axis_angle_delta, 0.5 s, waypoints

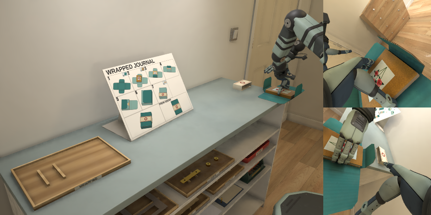R 500 -220 932, 0 0 -100, 60 80 0, 81, tips 14 -26 96, 22 120 83, 4 129 86, -15 122 81. L 407 -96 876, 1 -1 -100, -3 100 -1, 81, tips 13 17 100, 18 -97 101, 3 -96 102, -10 -96 99. Base. Camera -174 1372 1397, 68 -61 -40, -67 -75 0

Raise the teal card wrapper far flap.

right position: 0.0 0.0 0.0; thumb: 0.0 0.0 0.0; index: 0.1 0.0 -0.1; middle: 0.0 0.0 0.0; ring: 0.0 0.1 0.0
left position: 0.0 2.4 -0.2; rotation: 0.84 0.04 -0.54 0.3; thumb: -0.1 -2.2 0.6; index: 0.1 1.3 0.5; middle: 0.0 0.6 0.1; ring: 0.0 0.3 0.1
base: 0.0 0.0 0.0
